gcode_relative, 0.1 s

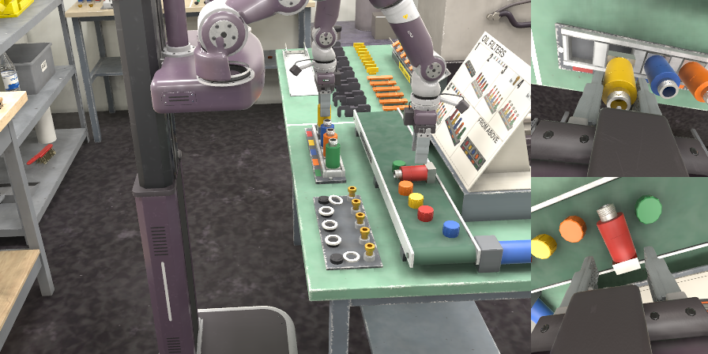R 528 -155 995, -1 0 -100, 14 99 0, 60. L 334 194 979, 1 0 -100, -1 -100 0, 40. Base. Camera 118 -1517 1683, 2 88 -47, 100 -4 -4

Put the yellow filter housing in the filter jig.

T2 G91 G1 X0.1 Y0.1 Z-2.3 A0.0 B0.0 C0.0 S29.6
